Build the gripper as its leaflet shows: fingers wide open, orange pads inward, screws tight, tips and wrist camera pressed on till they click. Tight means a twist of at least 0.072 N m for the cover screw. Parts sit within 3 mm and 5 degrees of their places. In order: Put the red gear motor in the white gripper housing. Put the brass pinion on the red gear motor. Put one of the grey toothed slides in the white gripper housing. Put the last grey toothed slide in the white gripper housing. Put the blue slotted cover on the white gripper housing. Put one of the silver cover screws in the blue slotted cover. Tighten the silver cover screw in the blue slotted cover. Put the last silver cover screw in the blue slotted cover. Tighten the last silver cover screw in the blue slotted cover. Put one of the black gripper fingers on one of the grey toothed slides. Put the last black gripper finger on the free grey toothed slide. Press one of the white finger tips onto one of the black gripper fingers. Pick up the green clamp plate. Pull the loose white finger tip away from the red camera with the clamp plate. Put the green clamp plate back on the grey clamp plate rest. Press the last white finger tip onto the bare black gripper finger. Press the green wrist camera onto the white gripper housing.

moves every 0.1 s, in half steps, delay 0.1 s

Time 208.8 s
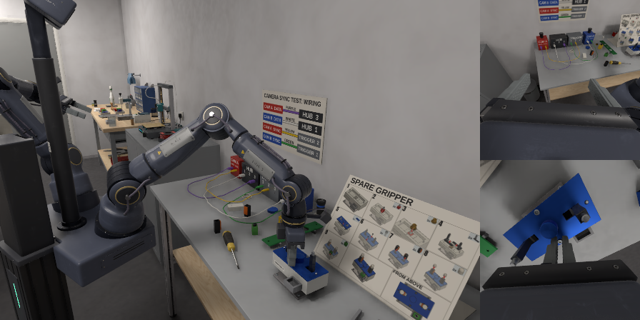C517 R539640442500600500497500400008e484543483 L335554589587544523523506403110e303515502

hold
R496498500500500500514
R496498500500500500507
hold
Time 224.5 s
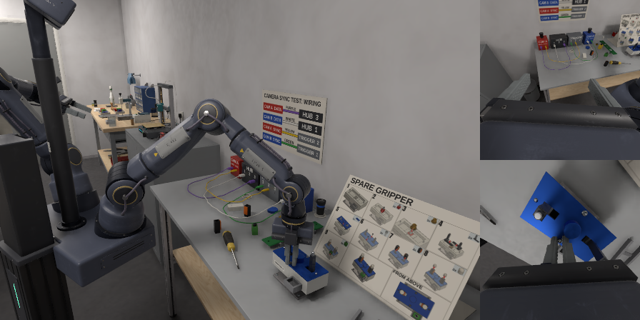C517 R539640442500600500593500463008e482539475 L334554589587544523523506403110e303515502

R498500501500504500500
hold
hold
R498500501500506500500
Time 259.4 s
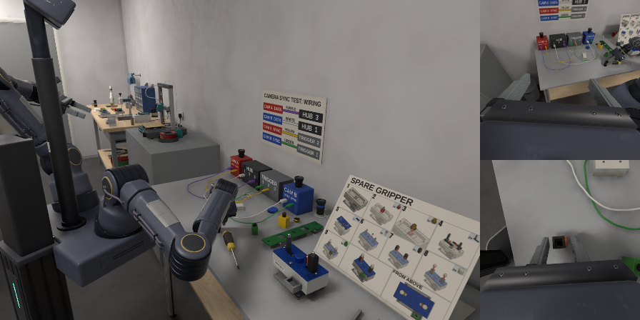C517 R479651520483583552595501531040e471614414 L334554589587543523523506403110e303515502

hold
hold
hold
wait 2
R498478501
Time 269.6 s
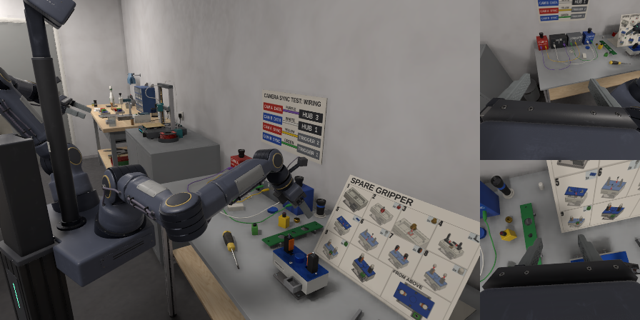C517 R555615481554581524539501408066e472583410 L334554589587543523523506403110e303514502

R558488593502512493500e568498586
R557490596502514493500e565500593
R557494594502514493500e558496598
R557494596502516493500e552500604
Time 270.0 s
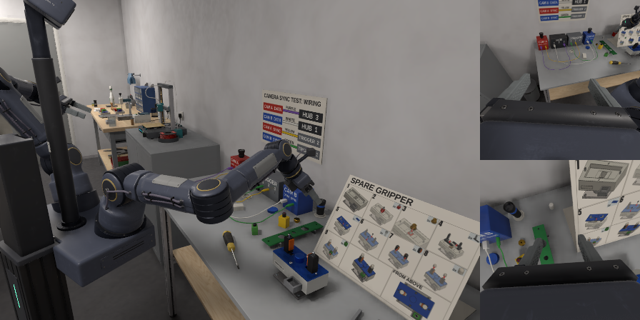C517 R567613500559578520531501405066e486581427 L334554589587543523523506403110e303514502

R555496595501520491500e546502611
R553502596500522489500e536506615
R551510596502524489500e532510625
R547512591502526489500e519512625
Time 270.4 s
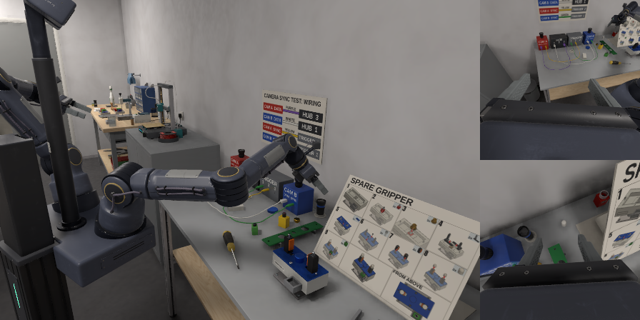C517 R579613521565575512518500402066e496581451 L334554589587544523523506403110e303515502

R543512582500522489500e509510622
R538512567499518492500e501514611 Le500498500
R528508547500512494500
R516506532500506496500
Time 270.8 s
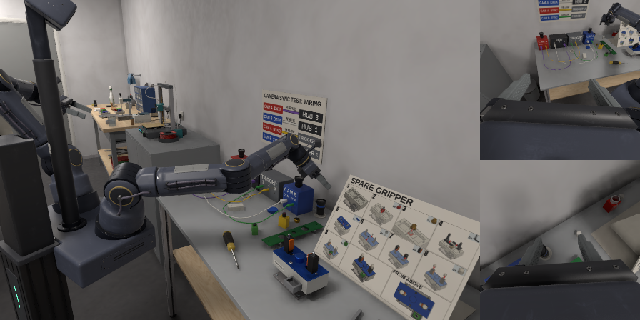C517 R589616538571570502502501400066e498584476 L335554589587544523523505403110e303515502

R509504514
R501500504499500498500
hold
hold
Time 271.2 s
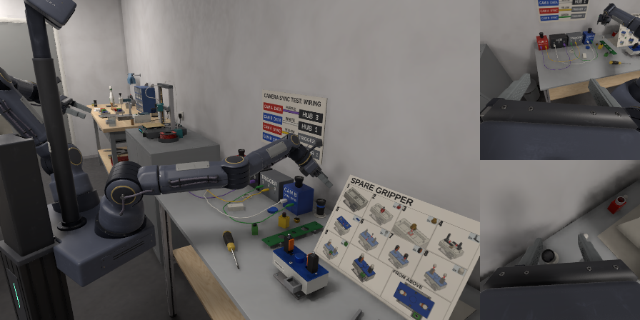C517 R591616543572569500499501400066e497584484 L334554589587544523523505403110e303515502

hold
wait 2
R499498498
hold
hold
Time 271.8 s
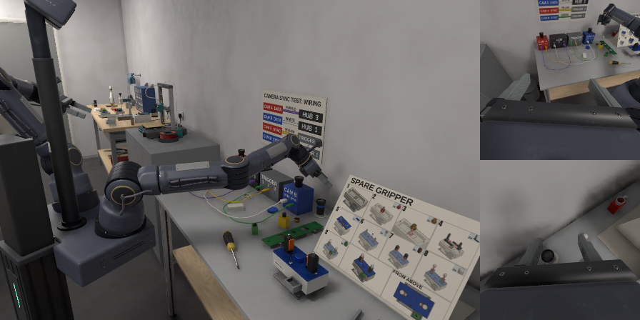C517 R591617542573569500499500400066e497585484 L334554589587544523523505403110e303515502

hold
B498496500
B492485501
B485472502
B479461502
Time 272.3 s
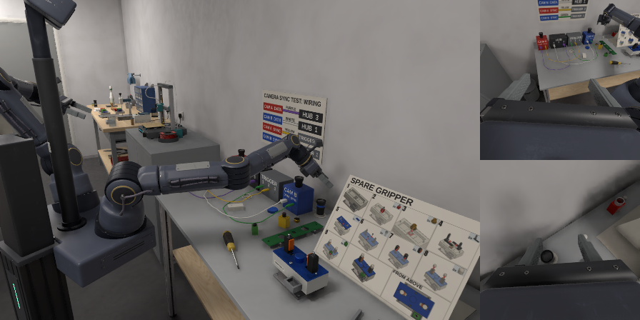C517 R592616541573569499499500400066e499585482 L335555588587543522523505403110e304515499

B477456502
B480460502
B484470502
R495498504 B492485501
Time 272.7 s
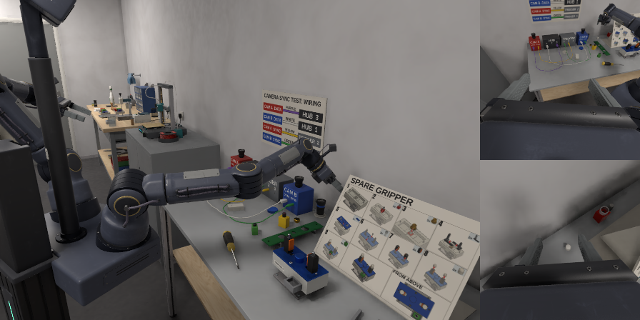C517 R601617524573569500500501400066e507584466 L344554569587544523523506403110e313515482

hold
hold
hold
hold
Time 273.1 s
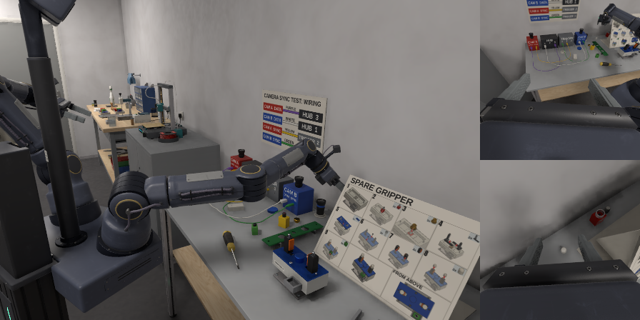C517 R602616522573569500500500400066e509584462 L345555566587543523523505403110e315515478

hold
hold
hold
R496494501
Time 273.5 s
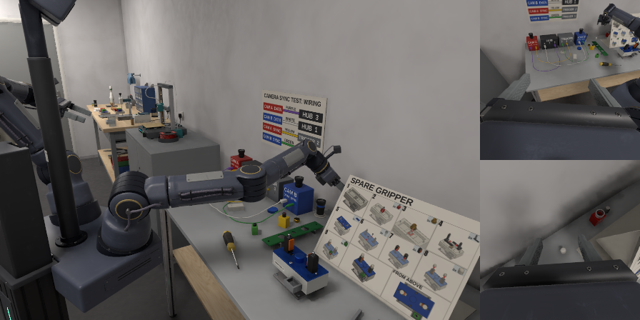C517 R603617521573569500500500400066e509585462 L345554566587544523523506403110e315515478

R494498502
R492528501
R494566500
R497588499
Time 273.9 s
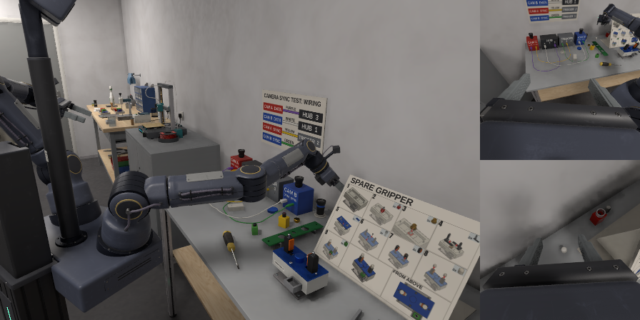C517 R602619522573569500500501400066e509585461 L345554566587543523523505403110e315515478

R498590501
R497584499
R497572499
R497552499
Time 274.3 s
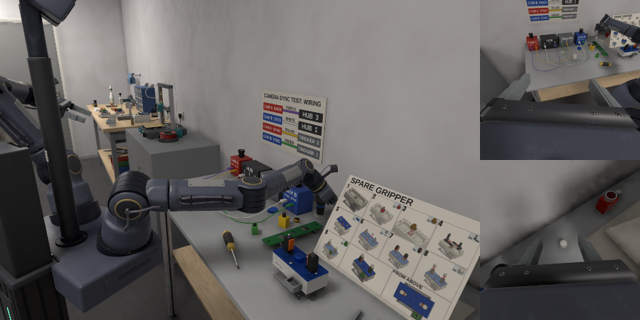C517 R602637522573569500500500400066e509594461 L345554566587544523523505403110e315515478

R497532499
R497514499
hold
hold
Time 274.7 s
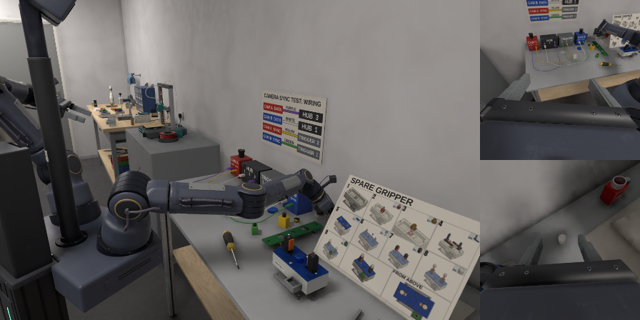C517 R601646522573569500500500400066e509599462 L345554566587544523523505403110e315515478

hold
hold
hold
R497496499
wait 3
R507506497500500500470
R516516496
